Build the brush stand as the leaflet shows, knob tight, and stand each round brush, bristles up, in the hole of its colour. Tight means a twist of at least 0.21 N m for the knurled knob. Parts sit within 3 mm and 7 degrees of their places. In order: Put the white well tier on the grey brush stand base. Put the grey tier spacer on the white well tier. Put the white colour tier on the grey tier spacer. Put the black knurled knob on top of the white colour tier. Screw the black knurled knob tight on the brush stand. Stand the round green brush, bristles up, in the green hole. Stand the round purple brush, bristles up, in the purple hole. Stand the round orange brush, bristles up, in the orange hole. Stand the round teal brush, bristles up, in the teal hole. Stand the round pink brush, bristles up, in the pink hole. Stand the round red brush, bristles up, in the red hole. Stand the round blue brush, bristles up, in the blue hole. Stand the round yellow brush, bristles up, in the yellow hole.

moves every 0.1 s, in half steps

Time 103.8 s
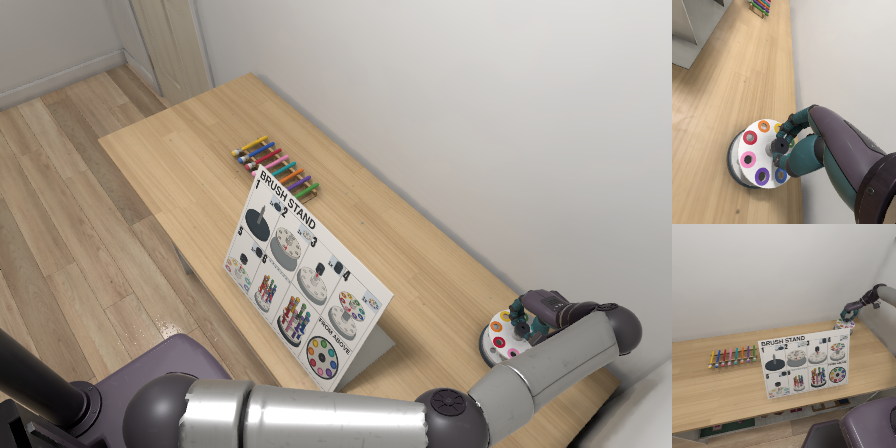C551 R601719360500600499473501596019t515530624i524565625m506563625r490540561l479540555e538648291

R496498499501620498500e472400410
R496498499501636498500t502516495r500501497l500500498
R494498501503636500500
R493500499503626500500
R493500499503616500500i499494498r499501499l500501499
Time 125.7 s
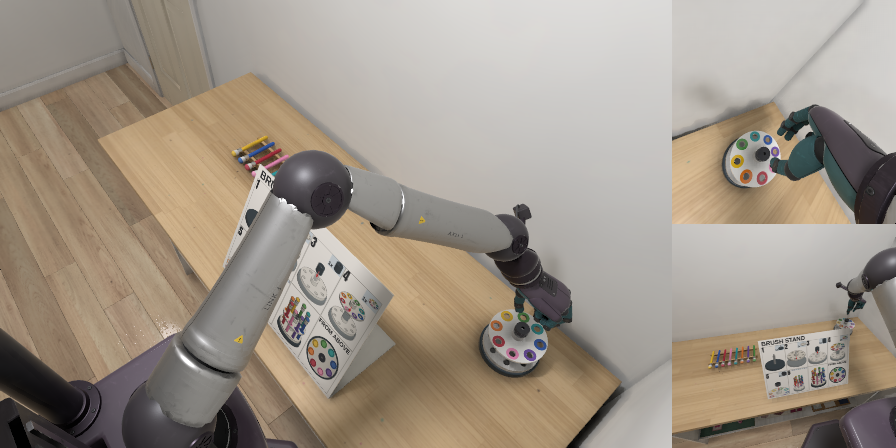C551 R601701361500600501593500464037t515521625i524573626m507573626r490540566l479539559e497606353

B500528500
B500542500
B500553500
B500561500
B500564500
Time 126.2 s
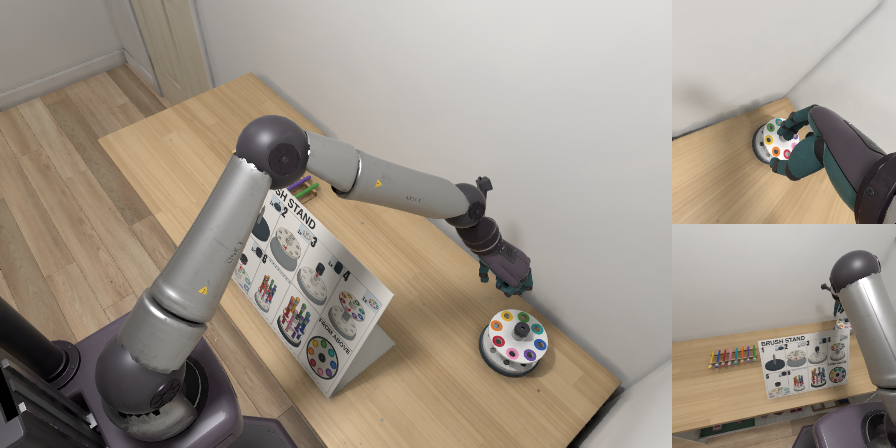C551 R585701380500600501593500464037t515521625i524573626m507573626r490540566l479539559e484606370

R498498499 B500562500
B500557501
B500549501
B500537500
B500523500
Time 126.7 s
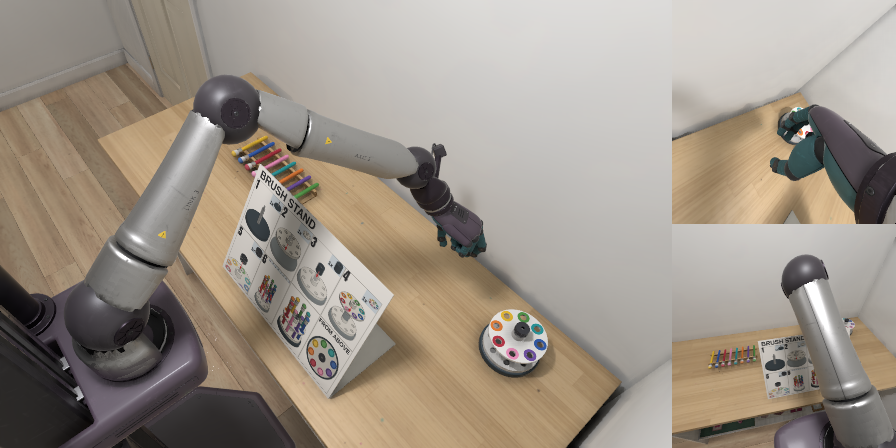C551 R569701400501600500593499464037t515521625i524573626m507573626r490540566l479539559e467606392

hold
hold
hold
hold
hold
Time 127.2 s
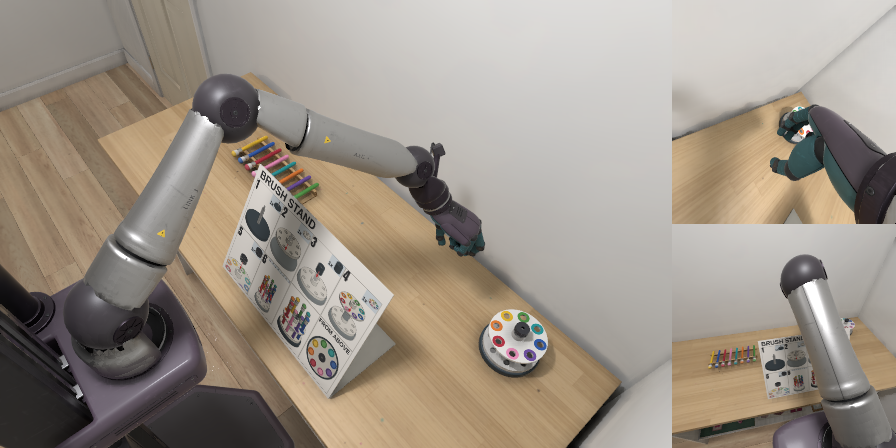C551 R569701401501600501593500464037t515521625i524573626m507573626r490540566l479539559e465606393

hold
hold
hold
R489502507499498502500t500506500i500494500m500494500
R475506518497498503500
R448516538493496505500t500505500i500493500m500494500
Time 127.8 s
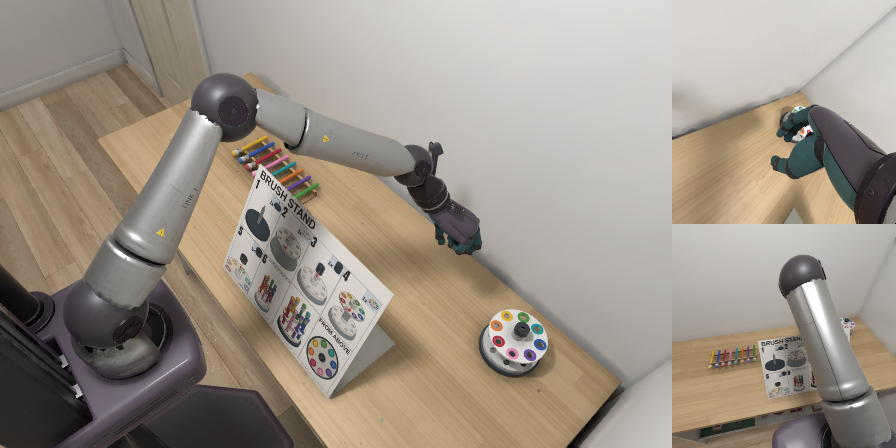C551 R568701402500600500593500464028t515525625i524568626m507568626r490540566l479539559e464606394

R425522558488496506500t500504499i499497499m500498499
R398532577481500505500t500510497i499494498m500495498r500500498l500500499
R378538589475506503500t500503499i500498499m500498499r501500500l500499500
R365542594470514499500t500506498i500496499m500496499r500500499l500500499
R359544594469522493500t501509498i499495499m499495499r500500497l501500497
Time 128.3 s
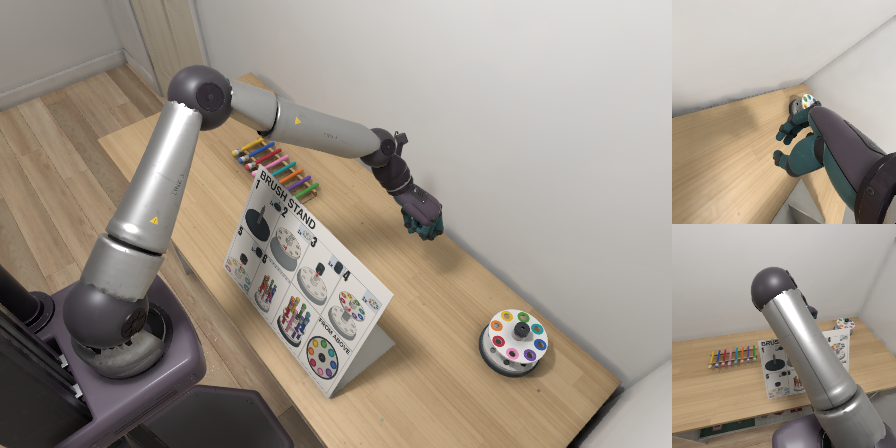C551 R549708416497599488593499463015t515533623i524562624m507563624r490540565l478539559e451611406

R354544590470530489500t501508498i499496499
R351544588473534483500t499492503i501505502m500504502r500500502l500500502
R348542585479536478500t499489503r500500502l500500502
R346542581487536474500i501505501r500500502
R346540578500534472500r500500502l500500501
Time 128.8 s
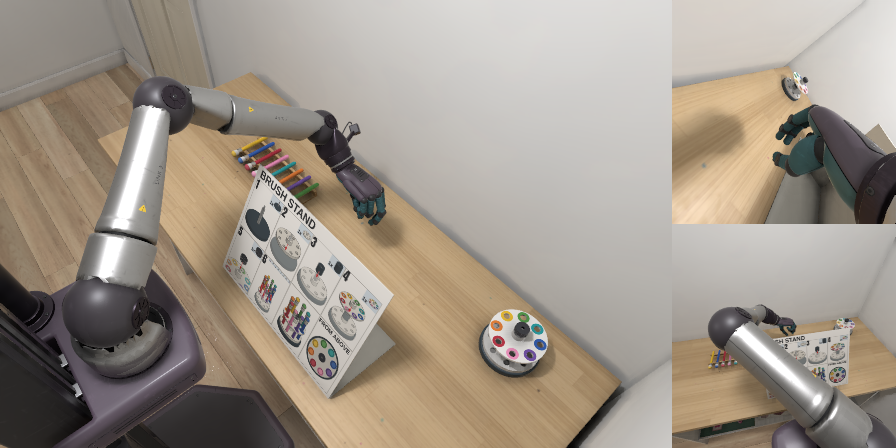C551 R521716433503596472582482446020t515530624i524564626m506565625r490540565l479539559e429627420

R344538577514530470500
R344536574531524468500r500500501
R343534573545520467500
R345534570562514468500
R350534567575510471500
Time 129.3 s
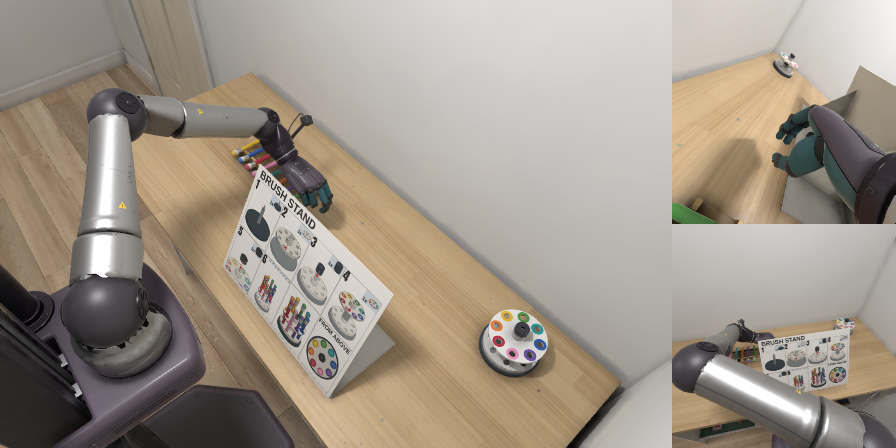C551 R492723449521597489567478429021t515529624i524565625m506565626r490540566l478539559e405633421

R370534559579508476500
R390534550575506481500
R423530535557504487500
R450524524540502492500
R474514513
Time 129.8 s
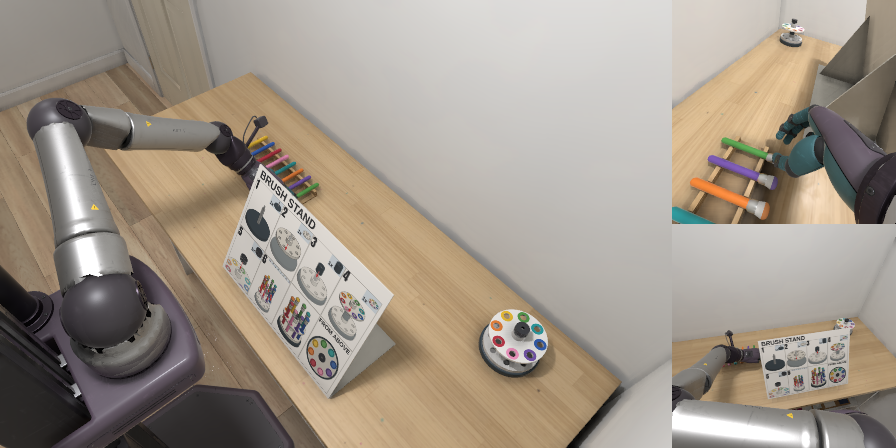C551 R473730461534589530563502422021t515529624i524565625m506565626r490540566l478539559e384634415

hold
hold
hold
hold
R501506498
R503514500500498500500
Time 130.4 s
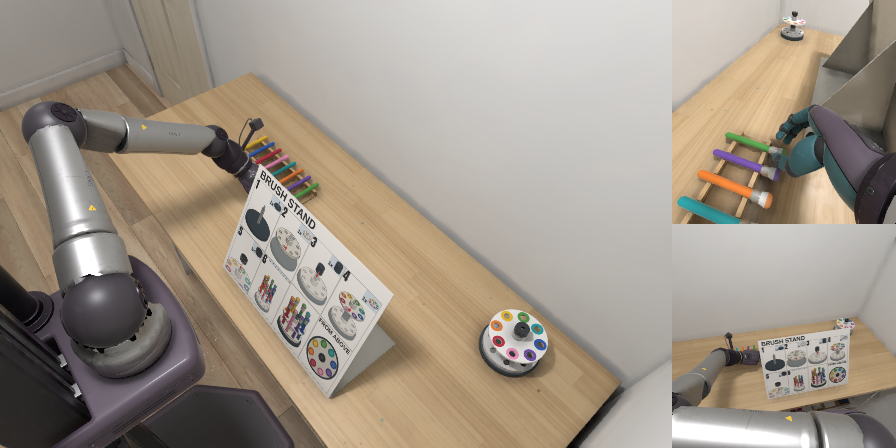C551 R472731462535587534563505422021t515529624i524565625m506565626r490540566l478539559e382635414

R504528501
R506536502
R507538501
R507530501
hold
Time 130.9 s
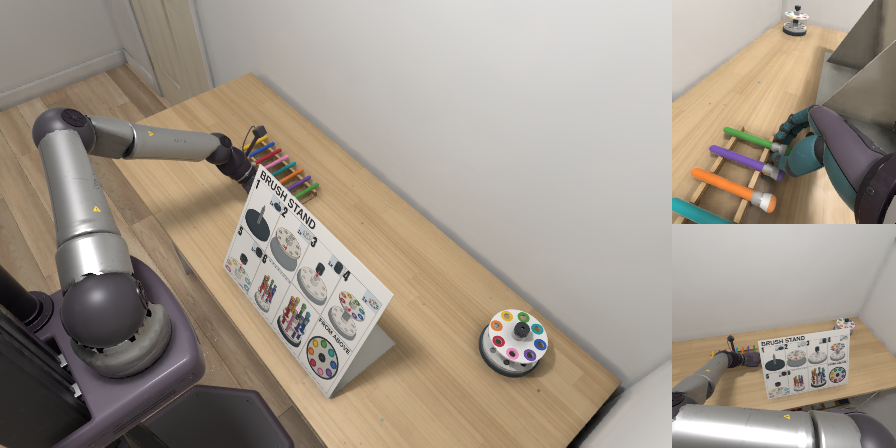C551 R473737462535587534563505423021t515529624i524565625m506565626r490540566l478539559e383639416

R501508498
hold
hold
hold
Rt500504500i500496500m500494500
hold
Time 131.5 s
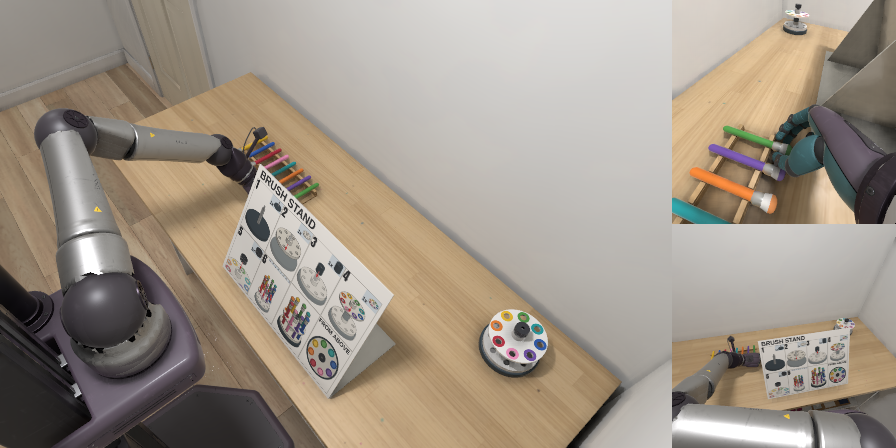C551 R473738463534587534563505423017t515531624i524563625m506562626r490540566l478539559e384640416

Rt500504500i500496500m500494499
Rt500499500i500496500m500499499
Ri500496500
Ri500495500
Rt500506499i499499500m500498500
